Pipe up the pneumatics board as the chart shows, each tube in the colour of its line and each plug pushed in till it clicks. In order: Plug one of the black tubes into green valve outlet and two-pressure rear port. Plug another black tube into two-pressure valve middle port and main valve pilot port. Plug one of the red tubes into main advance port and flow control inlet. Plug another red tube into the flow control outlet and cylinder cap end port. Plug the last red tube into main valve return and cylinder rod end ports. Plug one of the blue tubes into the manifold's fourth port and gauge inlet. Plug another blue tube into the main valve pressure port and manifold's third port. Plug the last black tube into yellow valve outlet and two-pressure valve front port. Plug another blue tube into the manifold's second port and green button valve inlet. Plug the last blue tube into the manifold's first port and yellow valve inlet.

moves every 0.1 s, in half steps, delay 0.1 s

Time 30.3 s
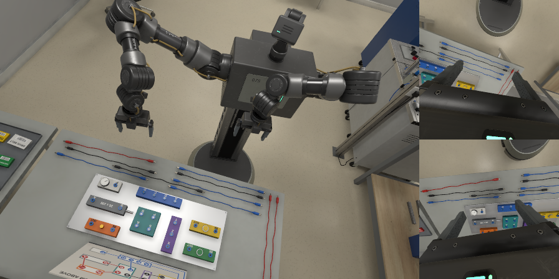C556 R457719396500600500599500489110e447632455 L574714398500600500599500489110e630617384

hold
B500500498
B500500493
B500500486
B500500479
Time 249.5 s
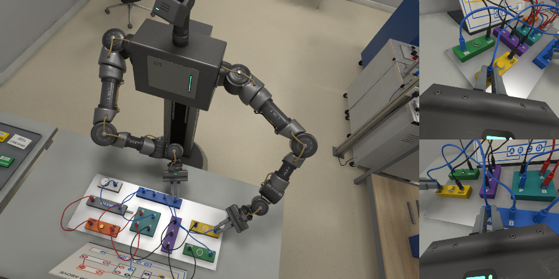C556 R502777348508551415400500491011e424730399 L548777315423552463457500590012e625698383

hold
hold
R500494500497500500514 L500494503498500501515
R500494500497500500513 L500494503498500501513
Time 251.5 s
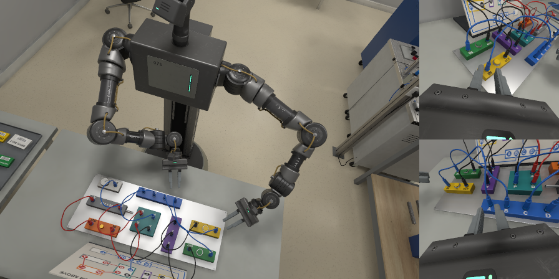C556 R501769360509551414401500489024e424721395 L558765320423552463457500590025e633691391

R488440528500482500500e465462488 L546476523e526478536
R490460517501474502500e449476497 L541500520
R494482512500468500500e440488506 L529512513
R494502512500464500500e432496512 L517514507
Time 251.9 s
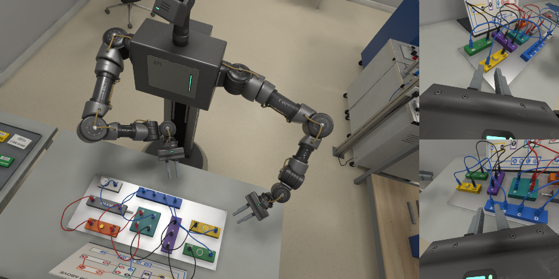C556 R499759366522551417403500474024e417713392 L567761324423552463457500590025e639686399

R495512513500462500500e428508520
R495516513500464500500e429516528
R495516513500468500500e440514526
R497512510500476500500
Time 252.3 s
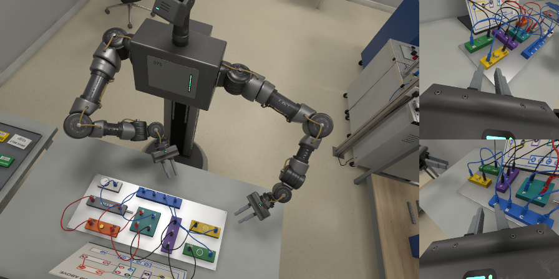C556 R498761369542551425413499451024e403714396 L568763325423552463457500590025e639687400

R497508507502484499500
R500504503502492499500
hold
hold
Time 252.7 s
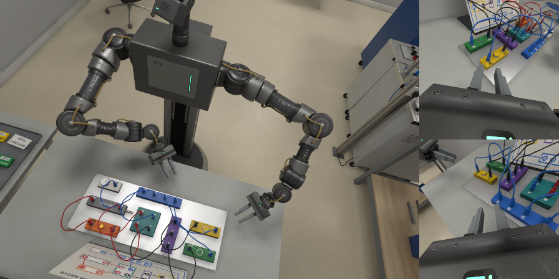C556 R498762370549551430418500442024e397714398 L568763325423552463457500590025e639687400

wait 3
R499498498
hold
hold
R500500500
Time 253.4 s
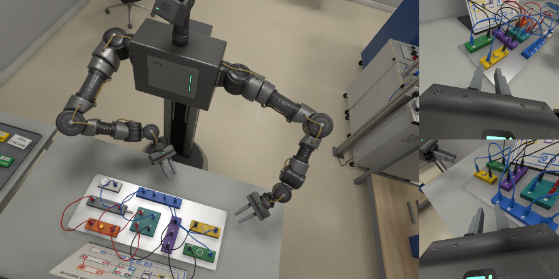C556 R498762370549551430418500443024e396714398 L568763325423552463457500590025e639687400

hold
hold
hold
hold
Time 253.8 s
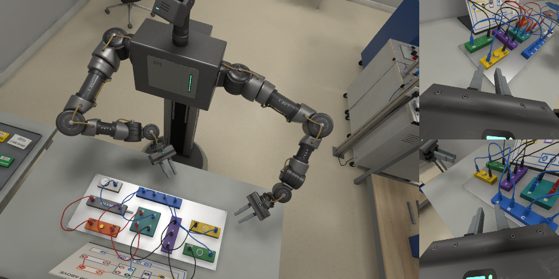C556 R498762370549551430418500443024e396714398 L568763325423552463457500590025e639687400

hold
hold
hold
hold
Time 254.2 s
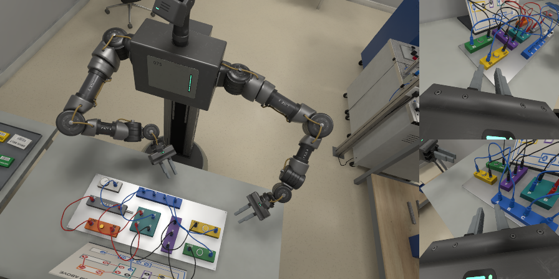C556 R498762370549551430418500443024e396714398 L568763325423552463457500590025e639687400

done
